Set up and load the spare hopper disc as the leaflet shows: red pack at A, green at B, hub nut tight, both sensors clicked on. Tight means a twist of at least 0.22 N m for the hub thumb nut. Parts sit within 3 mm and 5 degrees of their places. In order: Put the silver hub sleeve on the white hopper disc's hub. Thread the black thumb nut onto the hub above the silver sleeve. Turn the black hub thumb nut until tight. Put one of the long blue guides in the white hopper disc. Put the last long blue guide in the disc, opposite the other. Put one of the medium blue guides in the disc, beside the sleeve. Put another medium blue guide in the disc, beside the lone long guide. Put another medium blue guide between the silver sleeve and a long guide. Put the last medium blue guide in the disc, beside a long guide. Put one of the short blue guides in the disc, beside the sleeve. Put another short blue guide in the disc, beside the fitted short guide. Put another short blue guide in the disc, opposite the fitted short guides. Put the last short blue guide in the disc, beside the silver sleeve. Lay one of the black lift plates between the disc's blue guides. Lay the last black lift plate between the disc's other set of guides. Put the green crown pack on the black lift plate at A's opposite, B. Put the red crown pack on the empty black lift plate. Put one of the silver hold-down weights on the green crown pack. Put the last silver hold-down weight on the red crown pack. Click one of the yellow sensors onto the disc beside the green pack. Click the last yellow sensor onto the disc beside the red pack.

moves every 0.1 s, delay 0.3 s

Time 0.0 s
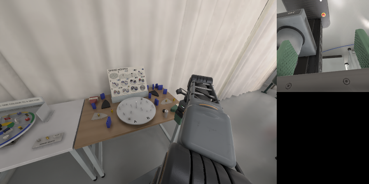C533 R559593331500600500592500538094e517544257

hold
R500498500
R500494500e500494500
R500488500e500487500
R500483500e500482500
R500478500e500480500
R500474500e500479500
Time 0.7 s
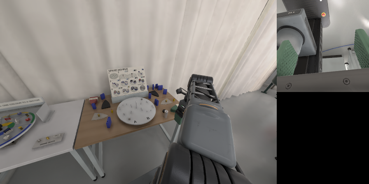C533 R559593331500600500592500538094e517545257

R500476500e500479500
R500480500e500480500
R500481500e500480500
R500480500e500480500
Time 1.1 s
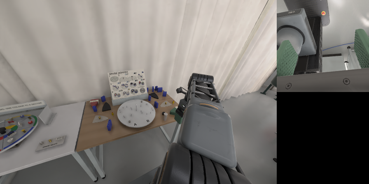C533 R559591331500600500592500538094e517545257

R500479500e500480500
R500479500e500480500
R500481500e500480500
R500482500e500480500
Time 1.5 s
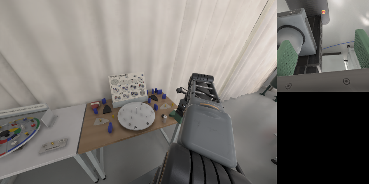C533 R559591331500600500592500538094e517545257

R500480501e500480500
R500480501e500480500
R500480500e500480500
R500481500e500480500
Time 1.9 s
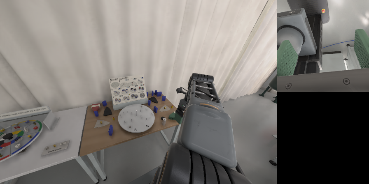C533 R559591331500600500592500538094e517545257

R500481500e500480500
R500483500e500480500
R500488500e500482500
R500494500e500490500
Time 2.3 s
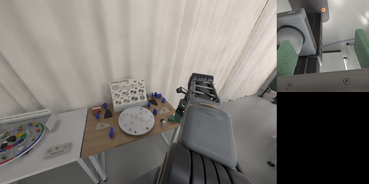C533 R559591331500600500592500538094e517545257

R500499500
hold
hold
hold
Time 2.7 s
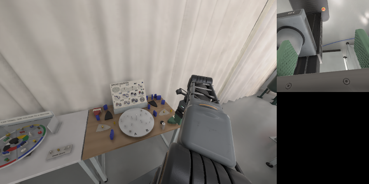C533 R559593331500600500592500538094e517544257

hold
B505500499
B516500498
B529500496
B541500493
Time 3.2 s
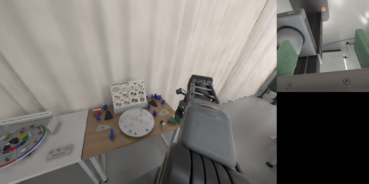C533 R559593331500600500592500538094e517544257

B550500492
B556499491
B559499490
B558499492
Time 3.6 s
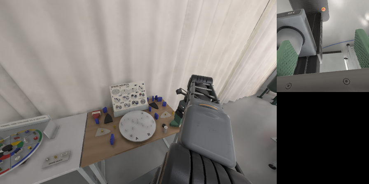C533 R559593331500600500592500538094e518544255

B554500494
B546500494
B534500494
B521500496
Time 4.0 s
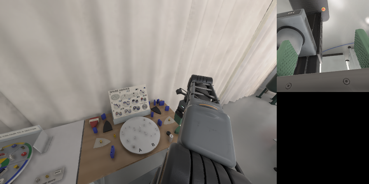C533 R559593331500600500592500538094e519544254

B509500498
B501500496
B499500493
B499500494
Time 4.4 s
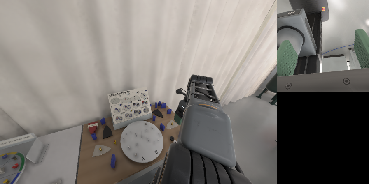C533 R559593331500600500592500538094e518544257

hold
hold
R503492504500500500460
R507485511500500500460
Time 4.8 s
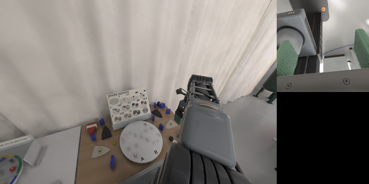C533 R559593331500600500592500538094e517544257

R515485523500501500460
R521491534500502500500
R523508536500502500460
R521525531500502500465
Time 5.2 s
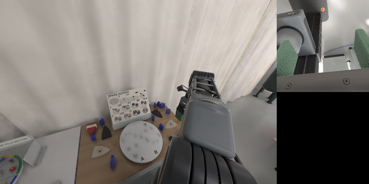C533 R561589335500600500592500538094e519544260

R516538522
R511547514501502499500
R507551509
R504552507501502500500
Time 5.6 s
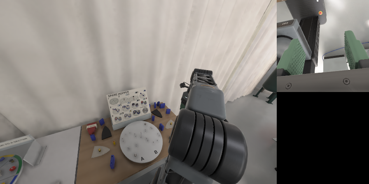C533 R571595349500600499594501535061e527543275

R504553507500502500500
R504552506500502500500
R502552505501502500500
R502552504501502500500
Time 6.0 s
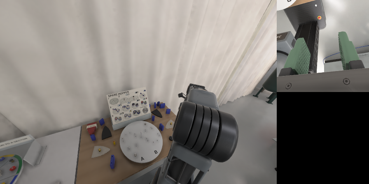C533 R574617353500600500594500533048e532543282

R502552502500502499500
R503552500500502499500
R501552500
R500552501501502500500
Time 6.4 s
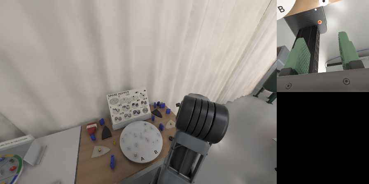C533 R575641356500600500595501530048e538546292

R500551501
R500549501500502500500
R500542501
R499535501500501500500
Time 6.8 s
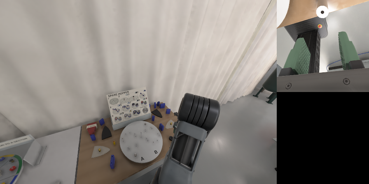C533 R576664356500600500596500527048e545552304

R499531500
R500528499501501500500
R500517500
R500505500
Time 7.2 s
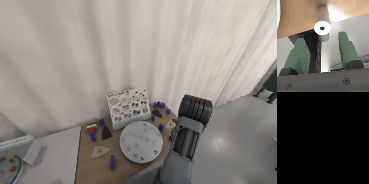C533 R576682356500600499597501526048e551561315

hold
hold
R500508500
R499516500
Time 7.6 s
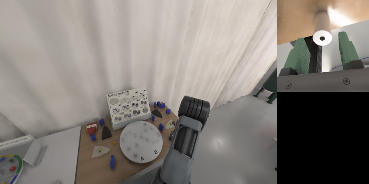C533 R576689356500600500597500525048e554565319

R499520501
R500519501
R500515500
R500511499500500499500
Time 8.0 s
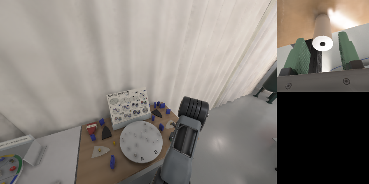C533 R575693356500600500597500525048e555567321

R500506499
hold
hold
R500500500500500500473
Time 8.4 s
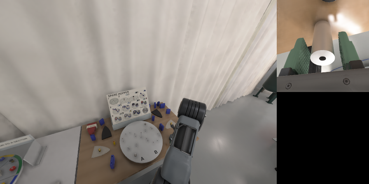C533 R575700356500600500597500525048e557572325

hold
hold
hold
hold
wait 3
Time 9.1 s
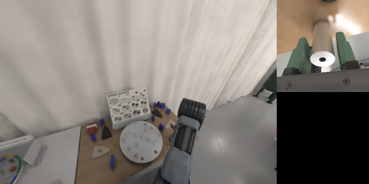C533 R575700356500600500597500525037e557573325

R499494500
R498484500
R491475501500496500500
R478471504500490500500
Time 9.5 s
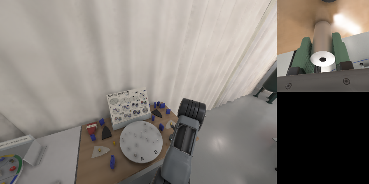C533 R575699356500600500597500525031e557573325

R466472506499486500500
R461475508499483500500
R459478509500482501500
R457480510500482501500
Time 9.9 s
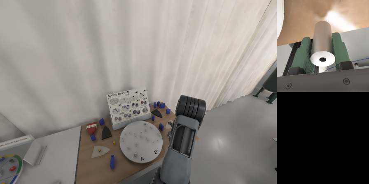C533 R568688357501600500594499534031e551565321

R457480510500482501500
R458480509500482501500
R458480509500482500500
R458480509500482500500
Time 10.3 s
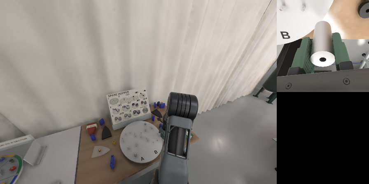C533 R550679362501600500581500558031e539558317

R458480509500482501500
R457480509500482501500
R457481509500483500500
R459483510500483500500
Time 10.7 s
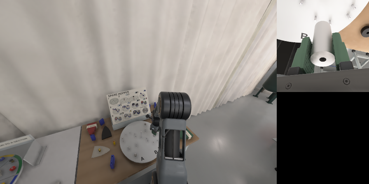C533 R532670365501600500562500578031e529554313

R463489508500485501500
R468497507500489501500
R478504505500494501500
R490509503
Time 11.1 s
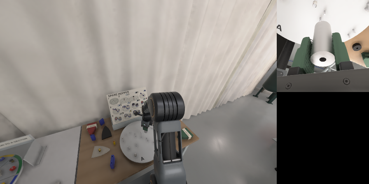C533 R513662369501600500539500592031e521552310

R498508501500499500500
R500504500
hold
hold
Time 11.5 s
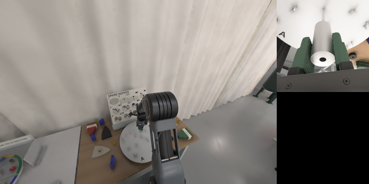C533 R505664371500600500532500595031e517554312

hold
R501500500
R502501500500501500500
R502503500
R501505500
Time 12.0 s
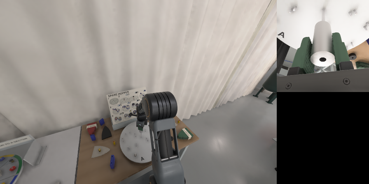C533 R505665371500600500531500595031e517555313

R501505500
R501505499
R500505499
R500506499500500500500
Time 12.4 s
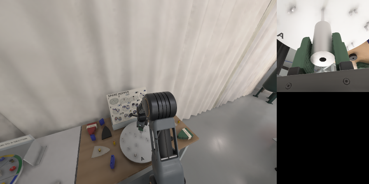C533 R506667371500600500532500595031e517555314

R500505499
R500504499
R501505500
R501505500
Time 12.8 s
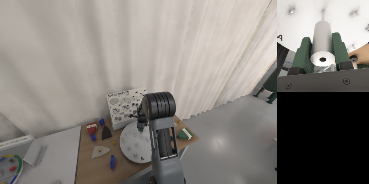C533 R506669371500600500532500595031e517556315

hold
hold
hold
R501510499
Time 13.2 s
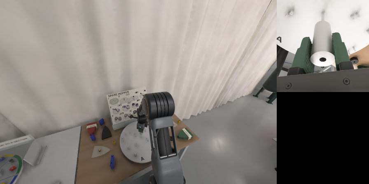C533 R506671371500600500532500595031e517557316

R501520499
R501523499
R501520499
R501518499
R501517499
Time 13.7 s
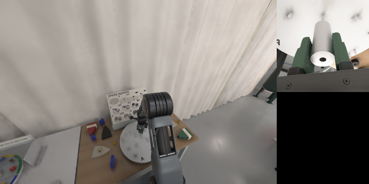C533 R506676371500600500532500595031e516559319

R501516499
R502514499
R502511499
R502508499500500500514
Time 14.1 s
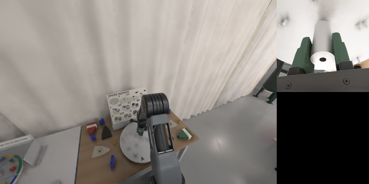C533 R506684371500600500532500595031e515564324

R502505499500500500513
hold
hold
hold
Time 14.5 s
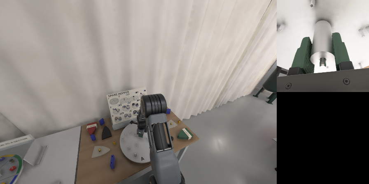C533 R506689371500600500532500595031e515567327

hold
R500498500
R500489500
R500479500
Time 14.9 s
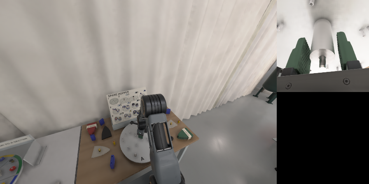C533 R506690371500600500532500595044e515567328

R504469501500499500500
R511465501500497500512
R527480501500491500500
R541500501500485500500
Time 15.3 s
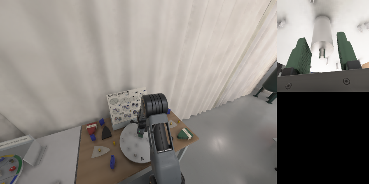C533 R506685371500600500532500595044e515564325

R548512502499483500500
R549516503500483500500
R549517503500482499500
R549517502500482499500
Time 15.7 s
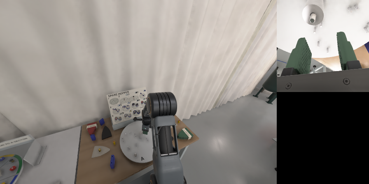C533 R518676371500600500519500598044e522559320

R548517503500482499500
R548517503500482499500
R548516503501482500500
R549516503501482500500
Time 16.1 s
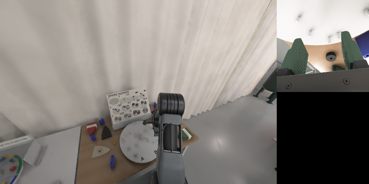C533 R539683372500600500492500600056e533563325

R545517502500483499500
R539518501500485499500
R531517501500487499500
R524516501500490499500
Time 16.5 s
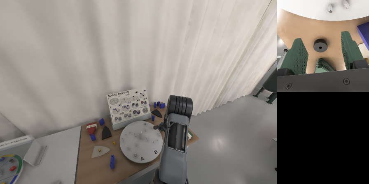C533 R561691373499600500465500594056e545570328

R514514501500494500500
R507512500
hold
hold
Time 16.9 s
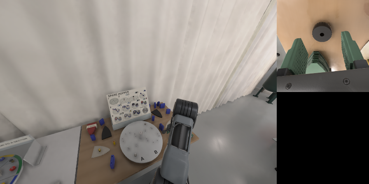C533 R575698374500600500447500585056e554578331

R500500500
hold
R500501500
R499506501
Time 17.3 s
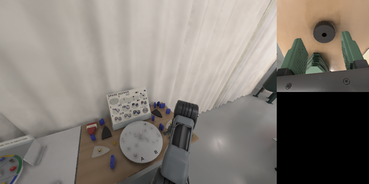C533 R577701374500600500445500584056e556580332

R498513502
R498516501
R499516500
R500513500
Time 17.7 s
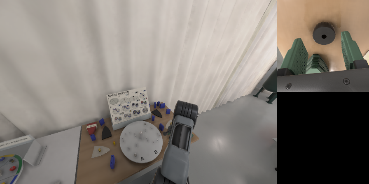C533 R577703374500600500445500584056e556581332

R500509501
R500505500
hold
hold
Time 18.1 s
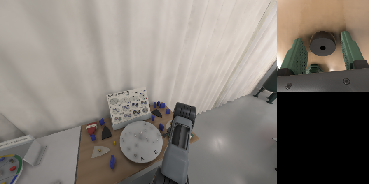C533 R576710374500600500445500584056e557586335

R500500500500499500475
hold
hold
hold
hold
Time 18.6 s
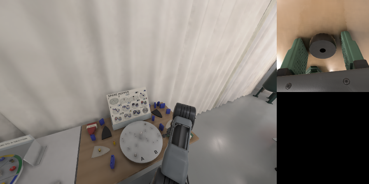C533 R576710374500600500445500583056e557588335

hold
hold
hold
R500498500
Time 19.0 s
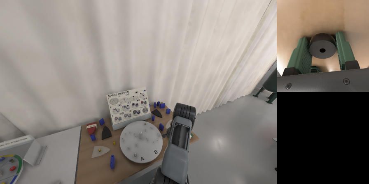C533 R576710374500600500445500583040e557588335

R500491500
R497482500
R486475499500495500500
R474471499500489500500
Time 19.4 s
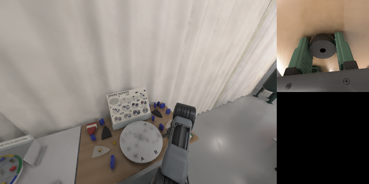C533 R576710374500600500445500583039e557587335

R464472499500485500500
R458475499500483500500
R456478499500483500500
R456480499500483500500
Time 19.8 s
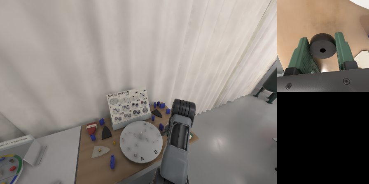C533 R568698374500600500436500577039e552578332

R455480498500483501500
R454479497499483501500
R455478497499483500500
R455478498500483500500
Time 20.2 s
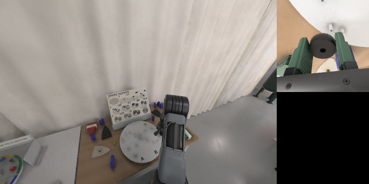C533 R549689373501600501418500557039e540568328

R456479497500483501500
R456479497500483501500
R458482497500484500500
R461487498500486500500
